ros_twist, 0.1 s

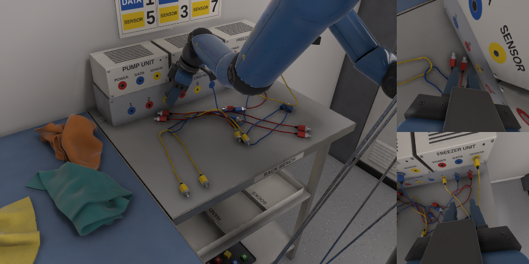R 543 -224 215, 53 0 -85, 0 -100 0, 32. L 654 131 74, 31 30 -90, 79 -62 6, 23. Base. Camera -162 613 629, 65 -48 -59, -58 -82 2

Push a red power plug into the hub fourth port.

right_twist: {linear: {x: 0.000, y: 0.000, z: 0.000}, angular: {x: 0.00, y: 0.00, z: 0.00}}
right_gripper: {position: 0.032}
left_twist: {linear: {x: 0.027, y: 0.004, z: -0.025}, angular: {x: 0.00, y: 0.00, z: 0.00}}
left_gripper: {position: 0.023}
cmd_vel: {linear: {x: 0.000, y: 0.000}, angular: {z: 0.00}}
